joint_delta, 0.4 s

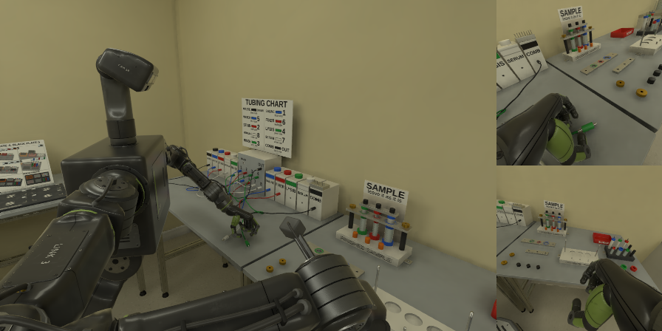R joints 73 90 -71 102 118 -55 -3, 426 -373 1068, -11 42 -90, 97 26 0, 17, tips 17 24 107, 17 69 107, 6 43 74, -10 40 66, -21 39 60. L joints 12 75 -52 132 15 -40 94, 357 216 872, 6 -44 -90, -99 -13 0, 17, tips 17 -25 106, 17 -70 107, 7 -44 74, -10 -40 66, -21 -39 59. Torso joints 471. Base. Camera 236 -713 1445, 14 95 -28, 99 -15 -1

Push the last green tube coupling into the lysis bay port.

R500500500500500500500501t500500501i500500500m499500499r500500500l501500499 L485444491469457487497501t500501501i500499500m500500500r500500500l500500500 B500500500
